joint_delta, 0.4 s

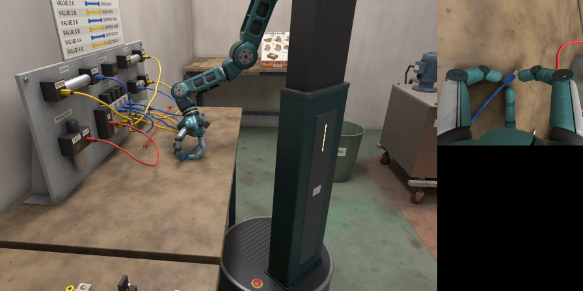R joints -60 13 56 31 -92 -17, 135 376 812, -32 58 -75, 58 74 33, 32, tips 0 -25 137, 21 12 137, -21 12 137. Torso joints 826. Base. Camera -689 864 1290, 71 -56 -42, -63 -78 -2

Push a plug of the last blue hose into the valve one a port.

R500502487499510495486t500507500i495497500m505497500 B500500500
